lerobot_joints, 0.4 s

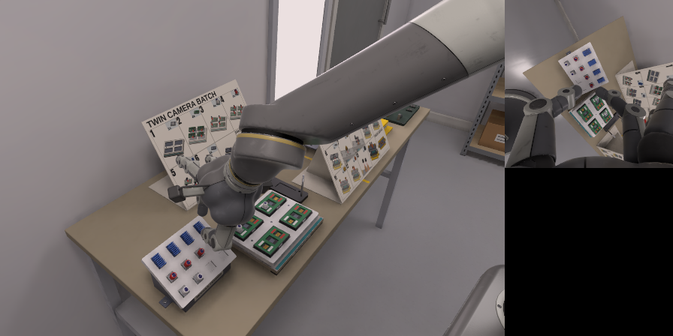R joints -35 9 0 118 -40 32 74, 565 262 281, 52 6 -85, 79 -40 46, 23, tips 0 -24 176, 30 125 157, 0 22 178, -30 125 157. Torso joints 762. Base. Camera 166 517 739, 59 -55 -59, -68 -73 0
{"j1.pos": -34.8, "j2.pos": 9.1, "j3.pos": -0.4, "j4.pos": 118.4, "j5.pos": -40.4, "j6.pos": 31.9, "j7.pos": 74.3, "grip.pos": 15, "thumb_x.pos": 0.0, "thumb_y.pos": -24.4, "thumb_z.pos": 175.6, "index_x.pos": 30.3, "index_y.pos": 124.6, "index_z.pos": 156.8, "middle_x.pos": 0.0, "middle_y.pos": 22.2, "middle_z.pos": 178.1, "ring_x.pos": -30.3, "ring_y.pos": 124.7, "ring_z.pos": 156.9, "t1.pos": 761.9, "forward.pos": 0.0, "left.pos": 0.0, "turn_left.pos": 0.0}

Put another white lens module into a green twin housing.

{"j1.pos": -34.0, "j2.pos": 9.1, "j3.pos": 0.4, "j4.pos": 118.4, "j5.pos": -40.7, "j6.pos": 31.9, "j7.pos": 74.6, "grip.pos": 15, "thumb_x.pos": 0.0, "thumb_y.pos": -24.5, "thumb_z.pos": 175.5, "index_x.pos": 30.3, "index_y.pos": 124.7, "index_z.pos": 156.8, "middle_x.pos": 0.0, "middle_y.pos": 22.3, "middle_z.pos": 178.0, "ring_x.pos": -30.3, "ring_y.pos": 124.9, "ring_z.pos": 157.3, "t1.pos": 721.4, "forward.pos": -0.1, "left.pos": 0.0, "turn_left.pos": 0.0}
